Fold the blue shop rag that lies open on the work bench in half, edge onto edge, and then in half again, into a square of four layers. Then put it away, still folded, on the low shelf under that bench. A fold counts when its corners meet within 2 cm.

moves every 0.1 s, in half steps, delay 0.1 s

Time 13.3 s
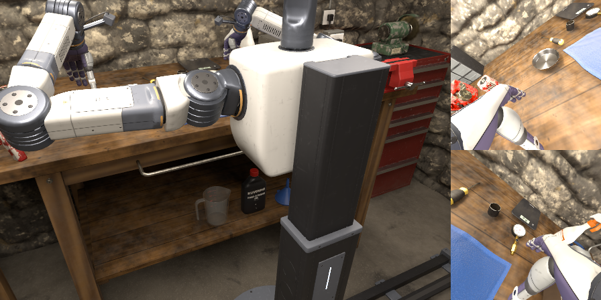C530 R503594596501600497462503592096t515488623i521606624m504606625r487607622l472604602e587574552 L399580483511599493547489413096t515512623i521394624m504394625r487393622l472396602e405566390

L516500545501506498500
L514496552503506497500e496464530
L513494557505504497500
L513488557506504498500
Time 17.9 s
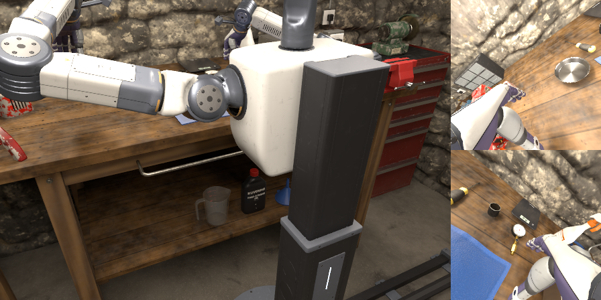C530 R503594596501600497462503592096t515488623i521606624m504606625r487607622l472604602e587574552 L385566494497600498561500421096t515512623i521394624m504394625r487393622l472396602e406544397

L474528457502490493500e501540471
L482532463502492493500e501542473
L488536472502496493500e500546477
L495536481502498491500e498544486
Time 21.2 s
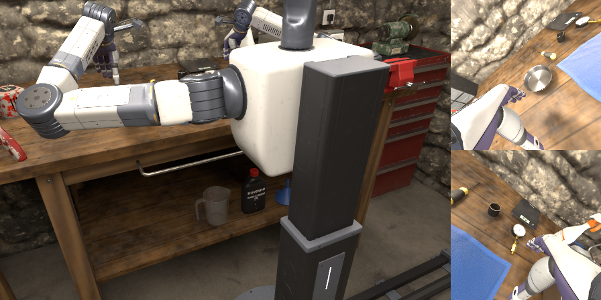C530 R503594596501600497462503592095t515492624i521602625m504602625r488603622l472602604e587574552 L407585512502600497538497408095t515509624i521399625m504398625r488397622l472398604e400574418

R501512504502500499500t500512500i500488500m500488500r500488500l501490504 L523512556501502502500t500487500i500512500m500512500r500512500l501510504
R501510502t500512500i500489500m500488500r500488500l501492503 L526512559t500488500i500511500m500512500r500512500l501508503
R501510502502500501500t500513500i500489500m500488500r500488500l500484502 L526512559t500488500i500511500m500512500r500512500l500516502
R500510500t500513500i500489500m500488500r500488500l500486501 L526512557502500499500t500487500i500511500m500512500r500512500l500514501
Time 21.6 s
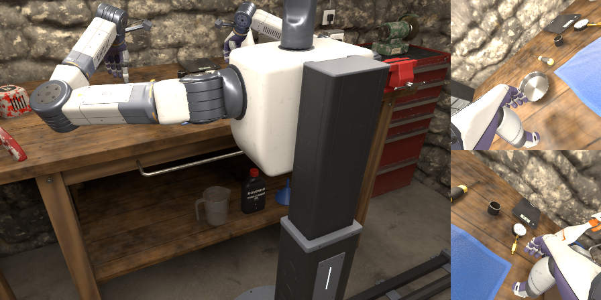C530 R503596597501600498462502592063t515508624i521585626m504586625r488586622l473590609e587575552 L412587523501600497538497407063t515493624i521415626m504414625r488414622l473410609e400576429

R500510500t500511500i500488500m500488500r500488500l500490499 L524512560t500489500i500512500m500512500r500512500l500510499
R500512500t500509500i500495500m500489500r500490500l500498499 L524512560t500490500i500505500m500510500r500510500l500502499e513502555
R500512500t500502500i500494500m500495500r500495500l500496500 L524514560502500501500t500498500i500506500m500505500r500505500l500504500e514502554
R500512500502500499500t500503500m500497500r500497500 L526514557t500498500m500503500r500503500e516504552
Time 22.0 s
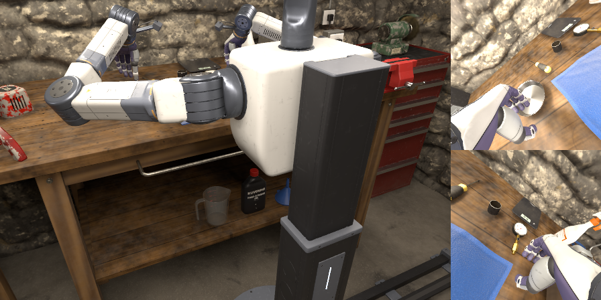C530 R503598597501600498462502592037t515521624i521574626m504572625r488572622l473577609e588576552 L417590536501600498538497407037t515480624i521426626m504428625r488427622l473423609e403577441

R500510500 L526516557e518506553
R501510502t500509498i500495499m500496499 L526518557t501490498i500505499m500504499e520506551
R501510502t500503500i500498500m500499500 L524520558502500501500t500497499i500502499m500501499e521506548
R500510500501500502500t500499500i500501500 L523522556t500499500i500499500m500499500e520504542
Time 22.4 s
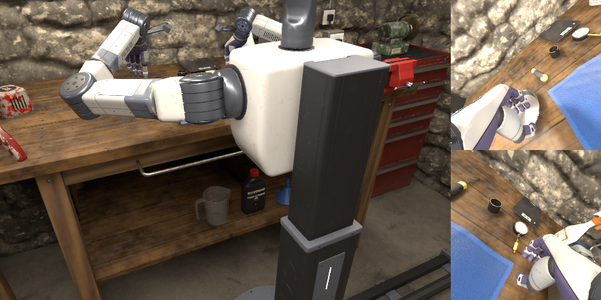C530 R503601597501600499462501592028t515526624i521568625m504569625r488571622l473573609e588577552 L423593548501600498538498407028t516475624i521432625m504431625r488429622l473427609e406578453

R500510500m500502500 L523526554t499503501m500498501e522508544
R500512500m500501500 L522530552e523512541
R500510500 L522532552e525512541
R500510500 L521530546e521508532
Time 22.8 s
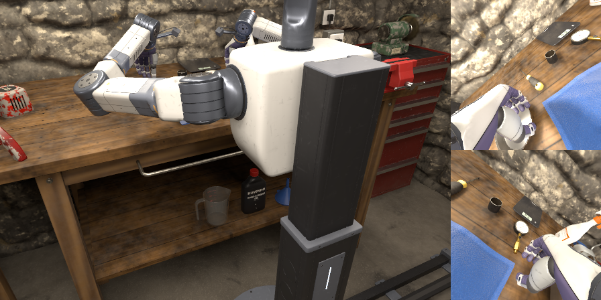C530 R503603597500600500462500592032t515523624i521570625m504570625r488571622l473573609e589579552 L427599559500600499538499407032t515477624i521430625m504429626r488429622l473427609e411580462

R500508500 L516526537502500501500e517506526
R500506500 L512518528e516510523
R500504500 L510514520e512508515
hold
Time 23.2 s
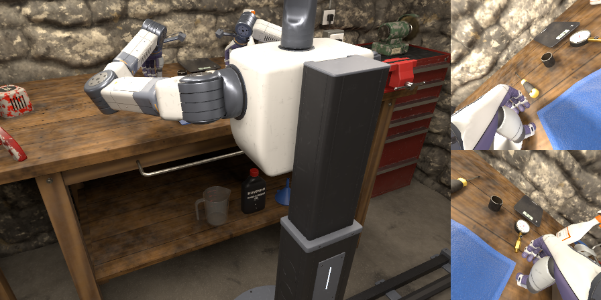C530 R503604597500600500462500592033t515523624i521570625m504570625r488571622l473573609e589579552 L430604567500600500538500407032t515477624i521430625m504429626r488429622l473427609e415581468

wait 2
L500500500
hold
R494512502 L502514506
R485536504502500499500 L507536512
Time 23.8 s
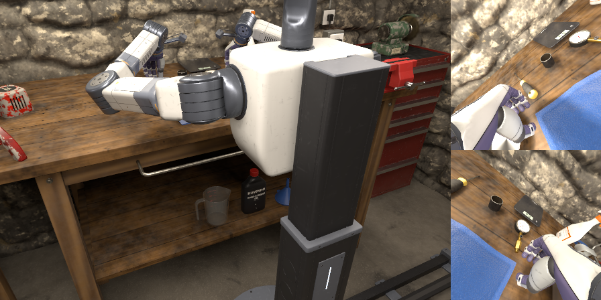C530 R503605597500600500462500592033t515523624i521570625m504570625r488571622l473573609e589580552 L431604567500600500538500407032t515477624i521430625m504429626r488429622l473427609e416582469

R476552504 L511552518
R476552504 L511552518
R485542504 L508542514
R494532500 L504530507
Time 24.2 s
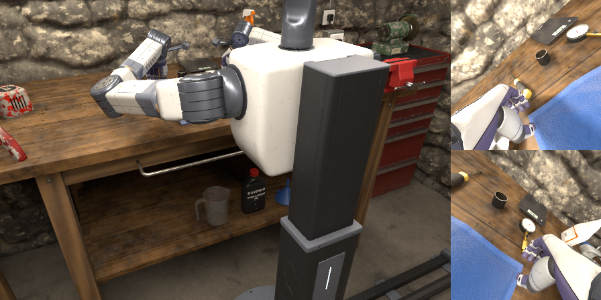C530 R499613598500600500462500592033t515523624i521570625m504570625r488571622l473573609e587584551 L433613571500600500538500407032t515477624i521430625m504429626r488429622l473427609e418586471

R498520499 L502522501
R500512500 L499512498
R500508500 L499508498
R500508500 L500508500
